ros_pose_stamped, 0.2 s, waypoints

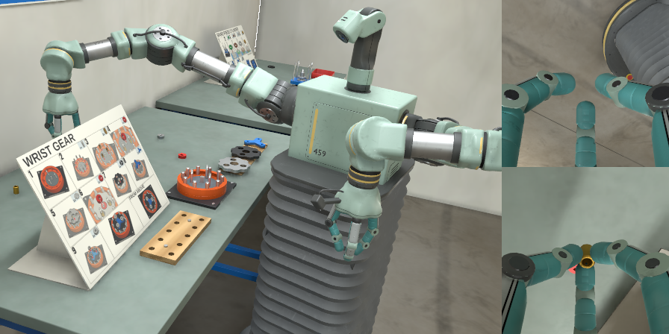R 386 -705 120, 0 0 -100, -13 99 0, 8, tips 0 -11 146, 12 6 146, -10 5 146. L 409 165 141, 0 0 -100, -16 -99 0, 21, tips 0 18 146, 16 -9 147, -16 -9 147. Base. Camera 1296 403 676, -81 -44 -39, -51 85 11
right_pose: {position: {x: 0.3860, y: -0.7053, z: 0.1200}, orientation: {x: 0.067, y: -0.998, z: 0.000, w: 0.001}}
right_gripper: {position: 0.0081}
right_thumb: {thumb_x: 0.0000, thumb_y: -0.0113, thumb_z: 0.1459}
right_index: {index_x: 0.0121, index_y: 0.0065, index_z: 0.1460}
right_middle: {middle_x: -0.0097, middle_y: 0.0054, middle_z: 0.1462}
left_pose: {position: {x: 0.4092, y: 0.1652, z: 0.1409}, orientation: {x: -0.997, y: 0.079, z: 0.000, w: 0.001}}
left_gripper: {position: 0.0211}
left_thumb: {thumb_x: 0.0000, thumb_y: 0.0184, thumb_z: 0.1463}
left_index: {index_x: 0.0161, index_y: -0.0094, index_z: 0.1466}
left_middle: {middle_x: -0.0163, middle_y: -0.0089, middle_z: 0.1466}
base: {forward: 0.0000, left: 0.0000, turn_left: 0.000}

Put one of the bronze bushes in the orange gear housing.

right_pose: {position: {x: 0.3856, y: -0.7057, z: 0.1199}, orientation: {x: 0.067, y: -0.998, z: 0.000, w: 0.001}}
right_gripper: {position: 0.0000}
right_thumb: {thumb_x: 0.0000, thumb_y: -0.0005, thumb_z: 0.1406}
right_index: {index_x: -0.0025, index_y: -0.0009, index_z: 0.1376}
right_middle: {middle_x: 0.0040, middle_y: -0.0024, middle_z: 0.1378}
left_pose: {position: {x: 0.4091, y: 0.1652, z: 0.1411}, orientation: {x: -0.997, y: 0.079, z: 0.000, w: 0.000}}
left_gripper: {position: 0.0209}
left_thumb: {thumb_x: 0.0000, thumb_y: 0.0180, thumb_z: 0.1462}
left_index: {index_x: 0.0160, index_y: -0.0094, index_z: 0.1461}
left_middle: {middle_x: -0.0168, middle_y: -0.0093, middle_z: 0.1464}
